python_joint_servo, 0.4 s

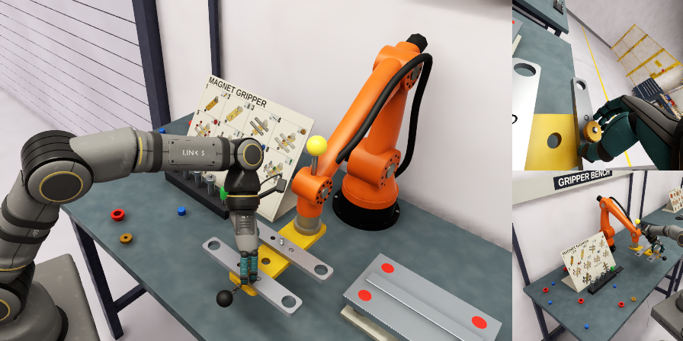R joints 18 28 16 83 -40 90 124, 468 -150 166, 0 0 -100, -50 -87 0, 44, tips 13 11 104, 18 67 105, 3 68 105. Torso joints 552. Base. Camera 204 -597 782, 42 68 -60, 86 -52 1
arm.servo_j([0.318, 0.491, 0.274, 1.450, -0.698, 1.568, 2.170])
arm.gripper.move(0.044)
arm.move_thumb(0.013, 0.011, 0.104)
arm.move_index(0.018, 0.067, 0.105)
arm.move_middle(0.003, 0.068, 0.105)
torso.move(0.552)
base.move(0.000, 0.000, 0.000)

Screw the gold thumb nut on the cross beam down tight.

arm.servo_j([0.387, 0.282, 0.319, 1.749, -0.806, 1.194, 1.816])
arm.move_thumb(0.013, 0.010, 0.104)
arm.move_index(0.018, 0.068, 0.105)
